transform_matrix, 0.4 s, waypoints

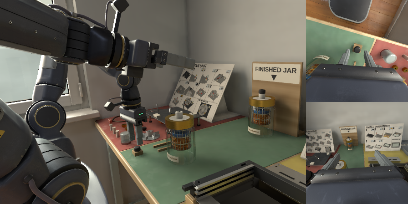R 357 -110 334, 96 8 -27, 8 -100 0, 110. L 337 157 59, 0 0 -100, -18 98 0, 44. Camera 104 -551 368, 40 89 -23, 90 -42 -9
right matrix: 0.274 0.080 0.958 0.357 0.022 -0.997 0.077 -0.110 0.961 0.000 -0.275 0.334; gripper: 0.110
left matrix: -0.984 -0.177 0.002 0.337 -0.177 0.984 0.001 0.157 -0.002 0.000 -1.000 0.059; gripper: 0.044

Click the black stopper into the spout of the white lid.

right matrix: 0.274 0.080 0.958 0.356 0.023 -0.997 0.076 -0.110 0.961 0.001 -0.275 0.334
left matrix: -0.984 -0.177 0.003 0.340 -0.177 0.984 0.000 0.159 -0.003 -0.001 -1.000 0.027
